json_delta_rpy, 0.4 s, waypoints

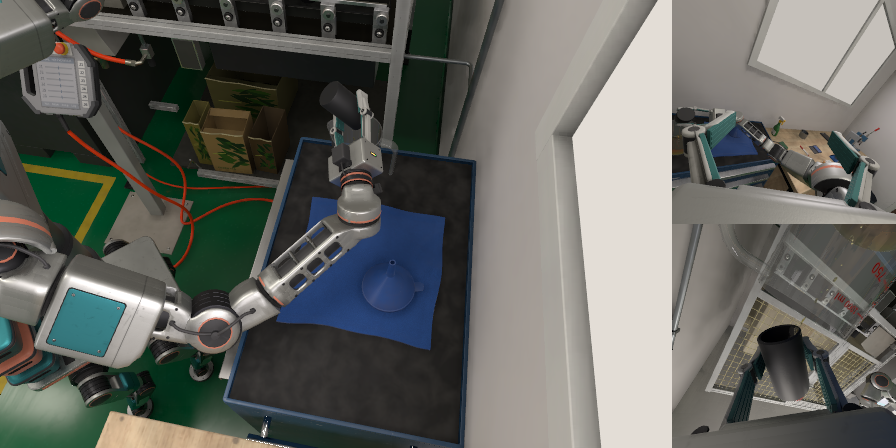R 768 -266 214, 52 85 8, -59 42 -69, 58. L 353 -50 531, 20 -98 -7, -95 -21 25, 144. Camera 335 -862 949, 28 43 -86, 83 -56 -1

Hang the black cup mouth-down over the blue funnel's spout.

{"right": {"position": {"x": 8.3, "y": -6.1, "z": -0.7}, "rotation": {"roll": 10.1, "pitch": 13.6, "yaw": 1.0}, "grip": 0.33}, "left": {"position": {"x": -0.3, "y": 0.0, "z": 0.1}}}
